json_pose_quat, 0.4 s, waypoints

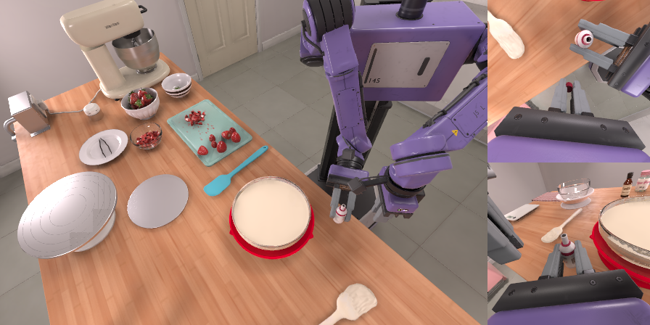R 560 -179 986, 93 -19 -31, -20 -98 0, 25. L 569 -97 1025, 0 0 -100, -100 0 0, 13. Camera 883 -318 1593, -61 -17 -78, -15 98 -10
{"right": {"position": [0.560, -0.179, 0.986], "rotation": [0.058, 0.805, -0.080, 0.585], "gripper": 0.025}, "left": {"position": [0.569, -0.097, 1.025], "rotation": [0.001, 0.706, -0.708, -0.001], "gripper": 0.013}}

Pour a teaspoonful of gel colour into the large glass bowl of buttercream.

{"right": {"position": [0.557, -0.242, 1.062], "rotation": [0.113, 0.807, -0.088, 0.572], "gripper": 0.018}, "left": {"position": [0.572, -0.094, 1.007], "rotation": [-0.003, 0.691, -0.722, 0.010], "gripper": 0.000}}
